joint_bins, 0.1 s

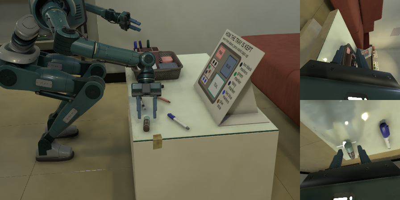R joints 43 73 -61 82 -130 81 -71, 405 -606 432, -5 -50 -87, 100 -9 -1, 46. L joints 111 104 -134 119 165 -13 -30, 439 352 581, 80 -51 -30, 0 -51 86, 38. Torso joints 3. Base. Camera 328 -1795 988, 7 92 -38, 100 -9 -4

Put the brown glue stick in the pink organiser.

127 126 127 126 127 126 128 106 128 128 128 128 128 128 128 87 128 128 128 128
